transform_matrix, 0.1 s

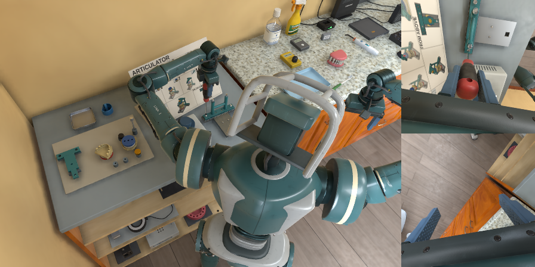R 384 -289 288, 0 0 -100, 0 100 0, 110. L 495 277 203, 0 1 -100, -79 -61 -1, 31. Base. Camera -407 80 1119, 58 15 -80, 25 -97 1
right matrix: -1.000 0.001 0.001 0.384 0.001 1.000 0.000 -0.289 -0.001 0.000 -1.000 0.288; gripper: 0.110
left matrix: 0.609 -0.793 0.001 0.495 -0.793 -0.609 0.014 0.277 -0.011 -0.009 -1.000 0.203; gripper: 0.031
base: 0.000 0.000 0.000

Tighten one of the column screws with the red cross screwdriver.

right matrix: -1.000 0.001 0.001 0.384 0.001 1.000 0.000 -0.290 -0.001 0.000 -1.000 0.288
left matrix: 0.927 -0.375 0.002 0.495 -0.375 -0.927 0.015 0.277 -0.004 -0.014 -1.000 0.203; gripper: 0.022
